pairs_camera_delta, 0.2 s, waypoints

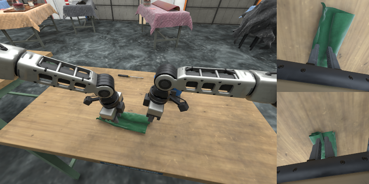R 52 104 481, -13 70 70, -25 66 -71, 10. L -95 115 526, 6 65 76, 24 -75 62, 22. Base. Camera 1327, 0 -73 -68

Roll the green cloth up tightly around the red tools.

R: position x=-19 y=+1 z=-1 rotation rx=+1.6 ry=-4.0 rz=+4.4 | L: position x=-1 y=-16 z=-5 rotation rx=-3.2 ry=+1.6 rz=-1.2 grip=+8 | base forward=+0 left=+0 turn_left=+0.0
